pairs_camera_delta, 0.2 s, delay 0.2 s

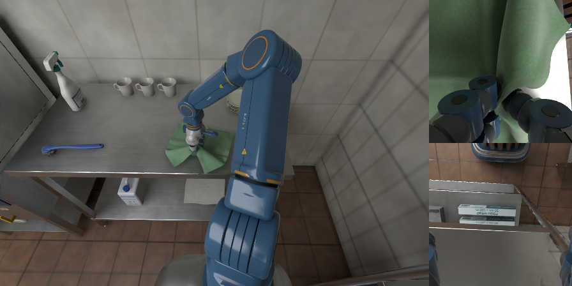R 399 384 376, 0 62 79, 2 -79 62, 115, tips 0 -72 116, 15 70 117, -15 70 117. L -73 6 833, 0 61 79, -25 77 -59, 0, tips 0 13 118, 16 -8 120, -15 -8 120. Camera 1634, 0 -62 -79

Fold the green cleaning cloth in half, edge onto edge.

R: position x=+0 y=+0 z=+0 | L: position x=+5 y=-22 z=+8 rotation rx=-0.4 ry=+0.0 rz=+0.0 thumb thumb_x=+0 thumb_y=-10 thumb_z=-6 index index_x=-1 index_y=+5 index_z=-2 middle middle_x=+0 middle_y=+4 middle_z=-2
